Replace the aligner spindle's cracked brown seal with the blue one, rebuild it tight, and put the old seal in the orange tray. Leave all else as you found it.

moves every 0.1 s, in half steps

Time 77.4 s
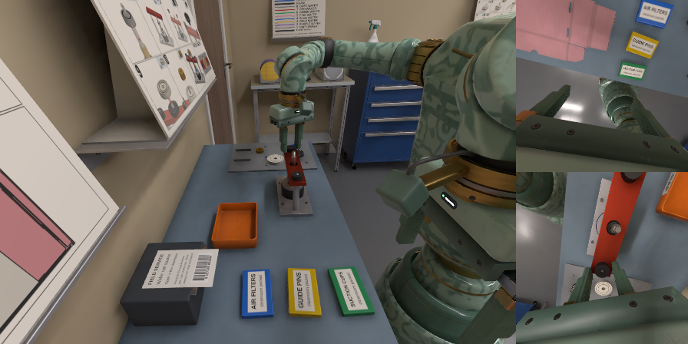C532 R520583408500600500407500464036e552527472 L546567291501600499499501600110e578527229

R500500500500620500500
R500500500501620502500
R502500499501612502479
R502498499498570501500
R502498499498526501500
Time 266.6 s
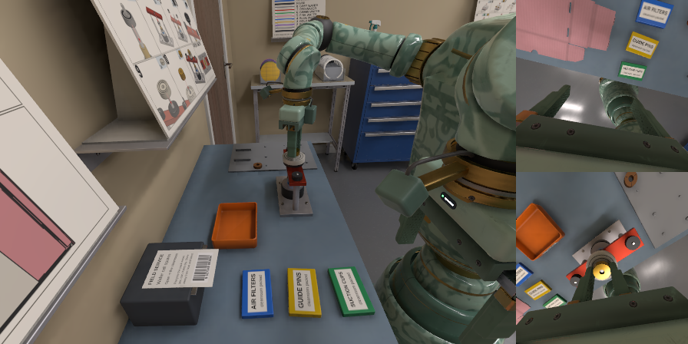C532 R520577390500600501550500587028e544512458 L546567291501600499499501600110e578527229

R502500499498618501500
R502500499498618501500
R502500499496620501500
R503500501496620501500
R503500501498618501500
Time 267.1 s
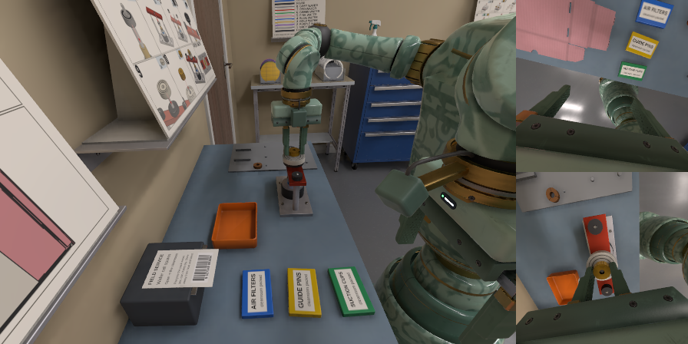C532 R520577390500600500600500495028e544517458 L546567291501600499499501600110e578527229

R503500501498618501500
R502500499498620501500
R502500499500620500500
R502500499500618500500
R503500501498618501500
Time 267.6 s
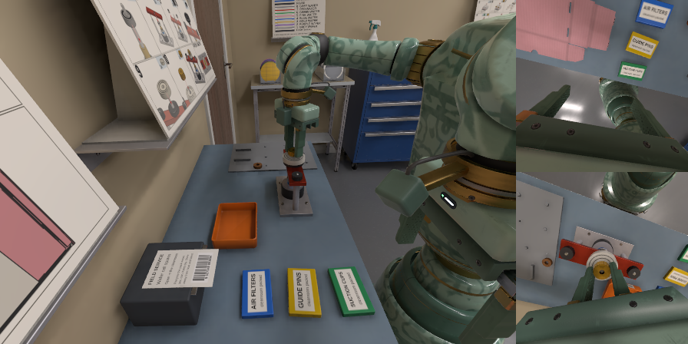C532 R520577390500600500542500409028e543523459 L546567291501600499499501600110e578527229

R503500501498618501500
R502500499500618500500
R502500499497618499500
R502500499497618499500
R502500499498618501500
